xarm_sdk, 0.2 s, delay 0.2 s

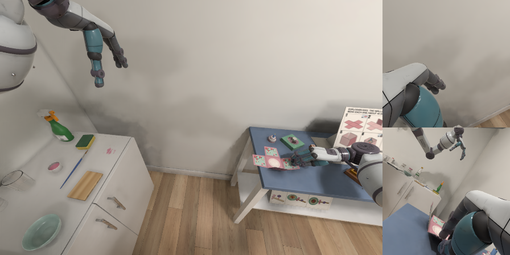R 631 -497 36, 7 57 -82, 9 81 57, 3, tips 21 44 154, 29 67 156, 6 67 155. L 600 290 495, 0 0 -100, -100 0 0, 119, tips 21 14 152, 30 -130 154, 6 -130 154. Base. Camera 188 7 667, 72 6 -69, 9 -100 0
right.set_servo_cartesian([631.1, -496.5, 36.3, 144.9, 0.5, 173.4])
right.set_gripper_position(19)
right.move_thumb(21.3, 43.8, 154.0)
right.move_index(29.4, 66.7, 155.7)
right.move_middle(5.9, 67.1, 155.1)
left.set_servo_cartesian([600.4, 290.5, 494.7, 179.9, 0.0, -90.0])
left.set_gripper_position(850)
left.move_thumb(21.4, 13.5, 151.9)
left.move_index(29.9, -129.6, 153.6)
left.move_middle(5.8, -130.1, 154.5)
base.move(0.0, 0.0, 0.0)

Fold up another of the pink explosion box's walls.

right.set_servo_cartesian([632.4, -482.0, 50.8, 150.2, 0.6, 173.5])
right.set_gripper_position(3)
right.move_thumb(23.8, 66.6, 145.4)
right.move_index(29.0, 50.5, 148.3)
right.move_middle(5.8, 60.1, 151.0)
base.move(0.0, 0.1, 0.0)
